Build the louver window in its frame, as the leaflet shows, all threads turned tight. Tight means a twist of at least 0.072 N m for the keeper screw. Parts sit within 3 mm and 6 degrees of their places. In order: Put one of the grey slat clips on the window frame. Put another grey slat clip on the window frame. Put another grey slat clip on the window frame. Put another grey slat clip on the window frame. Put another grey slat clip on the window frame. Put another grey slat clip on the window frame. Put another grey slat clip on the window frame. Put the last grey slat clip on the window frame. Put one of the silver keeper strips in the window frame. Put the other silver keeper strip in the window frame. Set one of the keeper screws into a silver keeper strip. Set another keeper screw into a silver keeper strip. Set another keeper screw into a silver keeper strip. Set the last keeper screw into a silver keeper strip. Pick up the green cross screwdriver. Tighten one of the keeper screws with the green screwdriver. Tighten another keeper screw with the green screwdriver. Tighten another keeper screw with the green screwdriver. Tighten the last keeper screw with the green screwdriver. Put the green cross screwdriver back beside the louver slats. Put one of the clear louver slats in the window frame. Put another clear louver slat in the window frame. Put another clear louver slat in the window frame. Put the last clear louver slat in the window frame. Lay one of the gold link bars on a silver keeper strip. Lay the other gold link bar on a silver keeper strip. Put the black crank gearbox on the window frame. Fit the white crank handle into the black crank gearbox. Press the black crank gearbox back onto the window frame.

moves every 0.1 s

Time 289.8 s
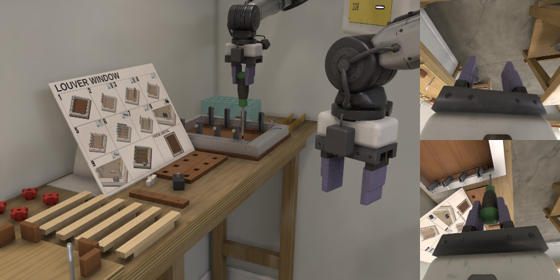C516 R520559597500600500582500443029e563495664 L546567410500600499566500425052e603485363

R502503500500527501500
R500503500500527500500
R499503500500528499500
R500503498501528500500
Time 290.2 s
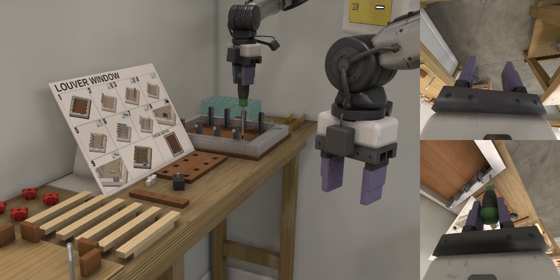C516 R520559597500600500553500415029e563495664 L546567410500600499566500425052e603485363

R500503499501528500500
R500503500500527500500
R500503500500527500500
R500503500500527500500
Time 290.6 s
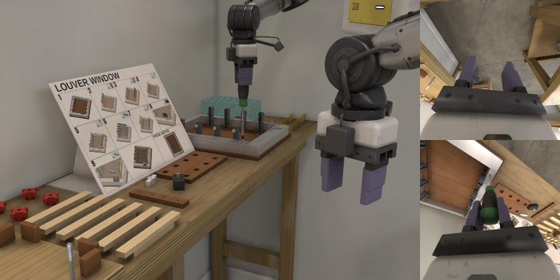C516 R520559596501600501516501401029e562496664 L546567410500600499566500425052e603485363

R500503500500528500500
R502503500500528501500
R502503500500528501500
R501504500500527500500
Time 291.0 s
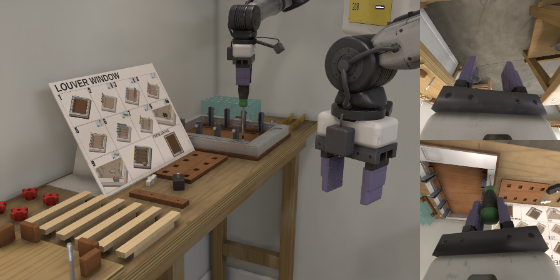C516 R520559597500600500476500403029e563496664 L546567410500600499566500425052e603485363

R499503500500527499500
R501503500500528500500
R501503500500528500500
R501503500500527500500
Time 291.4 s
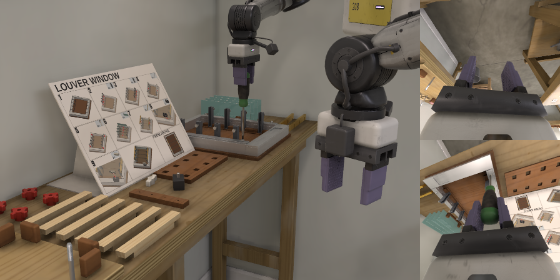C516 R520559597501600500440500420029e563496664 L546567410500600499566500425052e603485363

R501504500500527500500
R501504498501528500500
R501503500500528500500
R501501500500521500500
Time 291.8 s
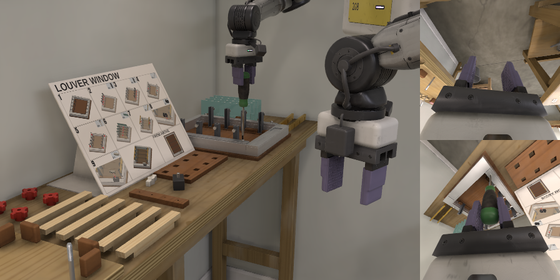C516 R520559596501600500413500450029e563496664 L546567410500600499566500425052e603485363

R501498500500508500500
R499498500500499499500
R499499500500496499500
R500499500500496500500
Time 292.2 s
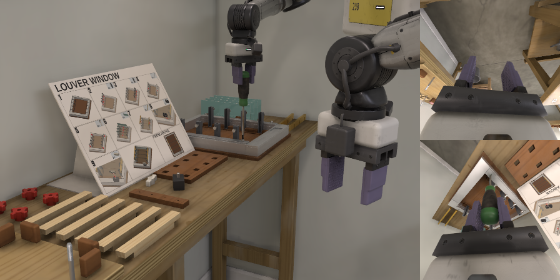C516 R520559597501600500411501454029e563496664 L546567410500600499566500425052e603485363

R501498499
R500498500
R500498500
R500498500
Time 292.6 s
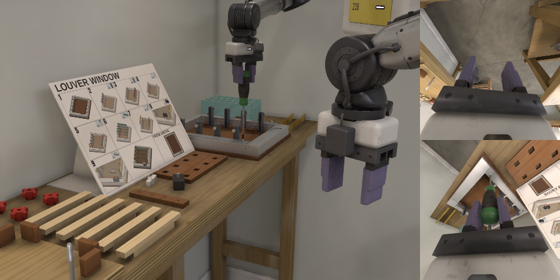C516 R520558597501600500412501452029e563496664 L546567410500600499566500425052e603485363

hold
hold
hold
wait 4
R500500500500490500500
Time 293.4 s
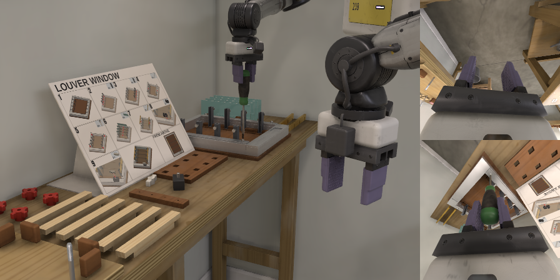C516 R520558596501600500413501451029e563496664 L546567410500600499566500425052e603485363

R500500500500473500500
R500499500500461500500
R500499500500458500500
R500500500500457500500
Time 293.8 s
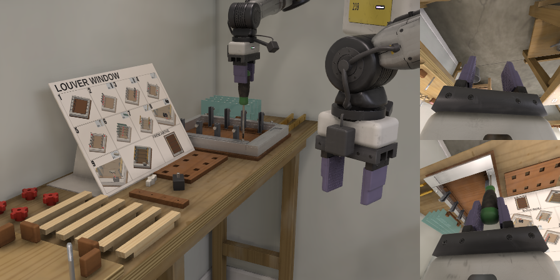C516 R521558596501600500452501412029e563496664 L546567410500600499566500425052e603485363

R499500500500457500500
R499500500500457500500
R500500500500457500500
R500500500500457500500
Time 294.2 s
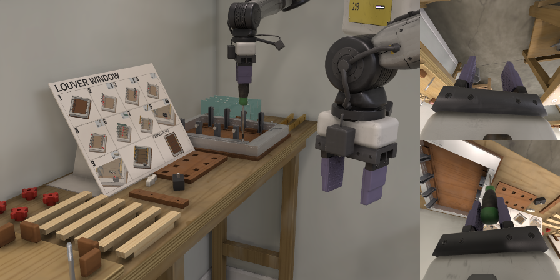C516 R520558596500600500514500401029e563496664 L546567410500600499566500425052e603485363

R500500500500457500500
R500500500500457500500
R500500500500457500500
R500500500500456500500
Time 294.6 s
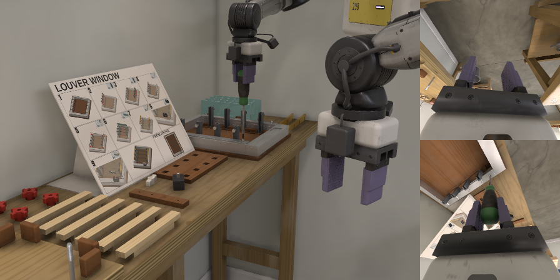C516 R520558596500600501564500424029e563496664 L546567410500600499566500425052e603485363

R499500500500456500500
R499499500500457500500
R500499500500457500500
R500499500500457500500
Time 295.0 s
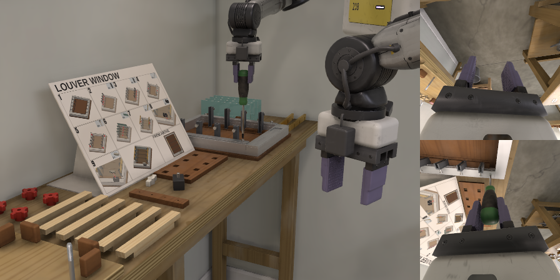C516 R520558596500600500599500486029e563495664 L546567410500600499566500425052e603485363

R500500500500457500500
R500500500500457500500
R500500500500456500500
R501499500500466500500
